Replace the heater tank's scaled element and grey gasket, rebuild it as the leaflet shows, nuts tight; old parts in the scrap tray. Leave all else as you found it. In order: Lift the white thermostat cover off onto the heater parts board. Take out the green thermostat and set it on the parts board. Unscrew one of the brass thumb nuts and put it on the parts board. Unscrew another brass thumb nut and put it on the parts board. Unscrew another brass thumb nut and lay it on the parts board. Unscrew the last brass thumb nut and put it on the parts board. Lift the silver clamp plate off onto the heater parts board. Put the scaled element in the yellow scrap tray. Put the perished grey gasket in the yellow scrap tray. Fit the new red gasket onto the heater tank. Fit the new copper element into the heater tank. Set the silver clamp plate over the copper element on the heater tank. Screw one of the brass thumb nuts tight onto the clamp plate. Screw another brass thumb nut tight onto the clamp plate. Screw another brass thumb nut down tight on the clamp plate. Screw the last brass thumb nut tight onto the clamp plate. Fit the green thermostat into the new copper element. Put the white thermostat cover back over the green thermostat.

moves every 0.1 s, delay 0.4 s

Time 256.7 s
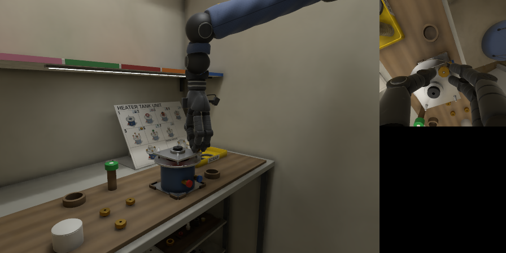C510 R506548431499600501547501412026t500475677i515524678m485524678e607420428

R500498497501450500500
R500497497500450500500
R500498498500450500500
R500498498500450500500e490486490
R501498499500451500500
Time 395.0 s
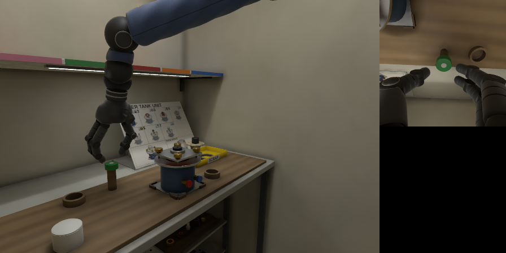C510 R438553425481596518431500427055t500461677i515537678m485538678e556429403

hold
R501506498
R502513498500499499500
R502515498
R501513498
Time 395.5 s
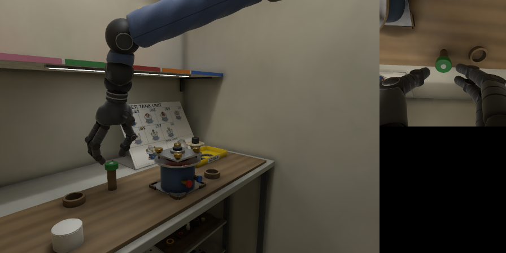C510 R438554425480596519431500427055t500461677i515537678m485538678e556430403

R501509499
R501505499
R501502498
R500500498
hold
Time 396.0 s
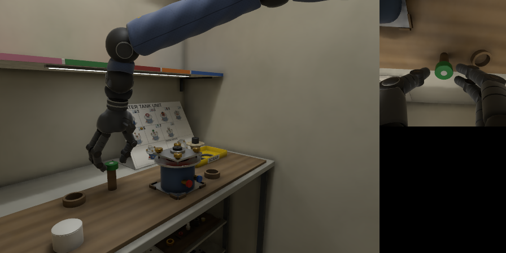C510 R439561425481597518432500427055t500461677i515537678m485538678e555434404

hold
Rt500505500i500496500m500496500
Rm500495500
Rt500505500i500496500m500495500
Rt500505500i500496500m500495500
Rt500505500i500496500m500495500
